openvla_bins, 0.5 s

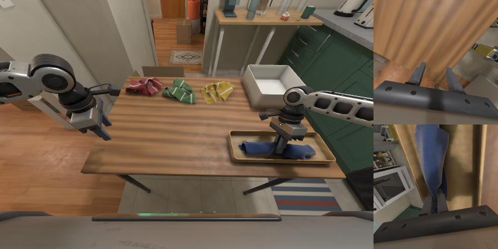R 359 96 492, 0 90 43, 1 -43 90, 8. L -271 19 424, 0 58 81, 32 77 -55, 50. Base. Head 0 54. Camera 1338, 0 -58 -81

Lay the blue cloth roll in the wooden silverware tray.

128 132 130 99 128 128 19 128 128 128 128 128 128 116 128 128 128 128 128
